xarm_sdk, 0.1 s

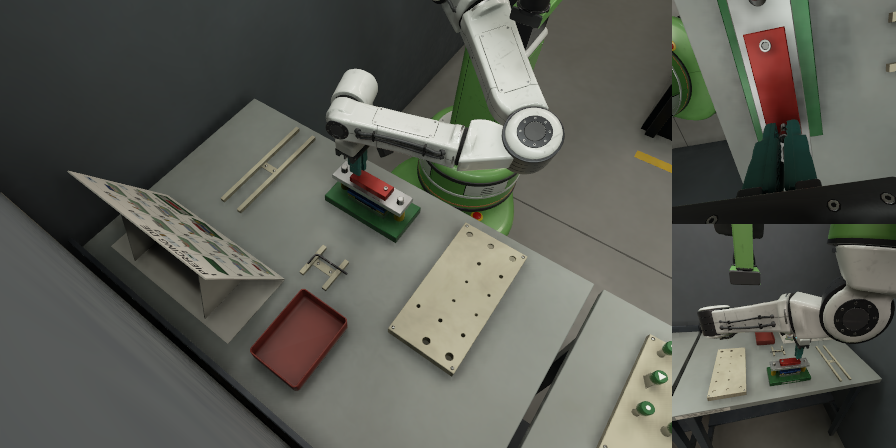R 603 -38 136, 0 0 -100, 100 0 0, 9. Base. Camera 1148 389 993, -39 -37 -85, -61 79 -6
arm.set_servo_cartesian([603.1, -37.8, 136.0, -179.9, -0.1, 90.2])
arm.set_gripper_position(81)
base.move(0.0, 0.0, 0.0)

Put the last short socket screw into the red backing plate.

arm.set_servo_cartesian([602.2, -37.9, 131.7, -179.9, -0.1, 90.2])
arm.set_gripper_position(0)
base.move(-0.1, -0.1, 0.0)
